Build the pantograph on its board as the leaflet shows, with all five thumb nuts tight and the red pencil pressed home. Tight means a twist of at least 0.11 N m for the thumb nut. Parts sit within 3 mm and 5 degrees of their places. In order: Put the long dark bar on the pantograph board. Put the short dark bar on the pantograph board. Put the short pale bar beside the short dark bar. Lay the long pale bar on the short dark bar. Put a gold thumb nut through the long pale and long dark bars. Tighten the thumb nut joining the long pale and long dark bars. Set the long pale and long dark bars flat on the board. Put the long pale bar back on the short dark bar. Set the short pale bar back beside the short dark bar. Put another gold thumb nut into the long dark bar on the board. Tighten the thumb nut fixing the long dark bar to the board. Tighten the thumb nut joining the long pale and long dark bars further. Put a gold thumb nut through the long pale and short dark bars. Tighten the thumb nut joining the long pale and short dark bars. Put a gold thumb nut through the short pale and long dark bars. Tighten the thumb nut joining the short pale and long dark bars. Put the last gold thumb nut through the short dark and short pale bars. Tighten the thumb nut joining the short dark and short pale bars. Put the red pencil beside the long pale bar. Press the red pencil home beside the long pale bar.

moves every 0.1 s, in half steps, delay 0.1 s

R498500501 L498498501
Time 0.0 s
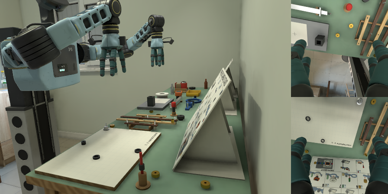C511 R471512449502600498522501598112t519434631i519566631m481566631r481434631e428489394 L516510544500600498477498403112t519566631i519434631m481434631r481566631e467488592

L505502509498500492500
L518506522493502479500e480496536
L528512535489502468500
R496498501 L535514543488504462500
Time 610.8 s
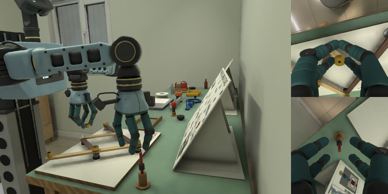C511 R490552373503600500447502585035t519474631i519526631m481526631r481473631e414499382 L436560444500600503560497580000t518504631i519493631m481484631r481517631e453511520

hold
hold
hold
hold
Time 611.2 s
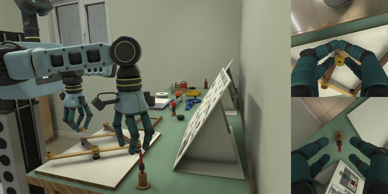C511 R490552373503600500447502585035t519474631i519526631m481526631r481473631e414499382 L433561440501600503560497580000t518504631i519493631m481484631r481517631e451511515

hold
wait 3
L499500504
hold
hold
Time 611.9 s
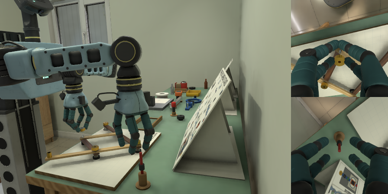C511 R490552373503600500447502585035t519474631i519526631m481526631r481473631e414499382 L433561440501600502560498580000t518504631i519493631m481484631r481517631e451511516

hold
L497502503
L496506506
L496510506
L497512505
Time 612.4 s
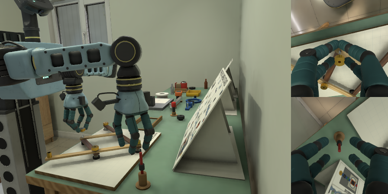C511 R490552373503600500447502585035t519474631i519526631m481526631r481473631e414499382 L433562440501600503560498580000t518504631i519493631m481484631r481517631e451511516

L499512503
L499512503
hold
hold
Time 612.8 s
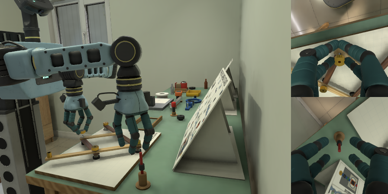C511 R490552373503600500447502585035t519474631i519526631m481526631r481473631e414499382 L433564441500600502560498580000t518504631i519493631m481484631r481517631e451512516

hold
hold
L499502503
hold
L499504503
